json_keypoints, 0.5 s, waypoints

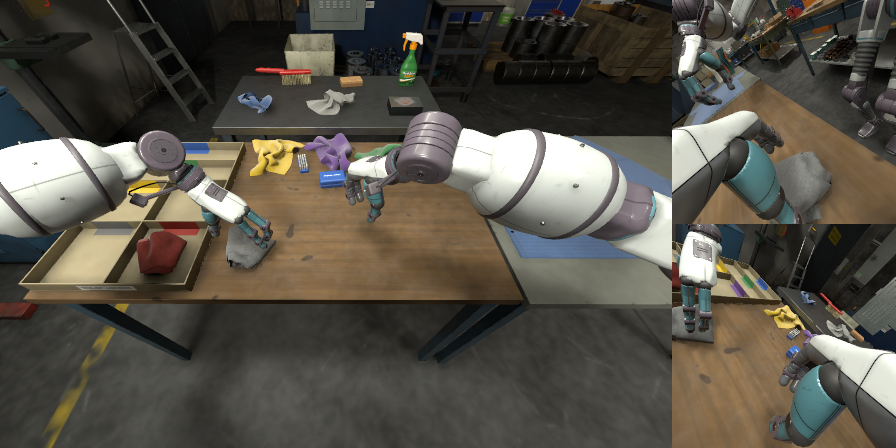R 630 -65 962, 0 0 -100, 87 50 0, 48, tips 21 24 153, 30 92 154, 6 92 155. L 605 255 876, 0 -1 -100, 21 98 -1, 118, tips 21 11 153, 30 -127 154, 6 -127 154. Base. Head 0 50. Camera 204 0 1410, 64 0 -77, 0 -100 0
{"right": {"points": [629.9, -65.3, 1082.1, 600.7, -82.0, 962.0, 659.6, -48.3, 962.2], "thumb": [21.0, 23.7, 153.1], "index": [30.0, 91.8, 154.5], "middle": [5.8, 92.2, 154.8]}, "left": {"points": [604.4, 256.3, 995.6, 619.2, 322.8, 875.2, 589.9, 188.2, 876.1], "thumb": [21.4, 11.2, 152.7], "index": [30.0, -127.3, 154.4], "middle": [5.6, -126.7, 154.2]}, "base": [0.0, 0.0, 0.000], "head": [0.001, 0.879]}

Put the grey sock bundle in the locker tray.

{"right": {"points": [630.1, -65.3, 1082.0, 600.6, -82.1, 961.9, 659.9, -48.2, 962.0], "thumb": [21.2, 24.2, 153.1], "index": [30.0, 91.0, 154.4], "middle": [5.8, 92.3, 154.7]}, "left": {"points": [602.8, 256.9, 944.8, 618.7, 323.2, 824.4, 587.4, 189.2, 825.1], "thumb": [21.4, 11.3, 153.0], "index": [29.9, -126.7, 154.6], "middle": [5.7, -127.4, 154.2]}, "base": [0.0, -0.1, 0.000], "head": [-0.001, 0.878]}
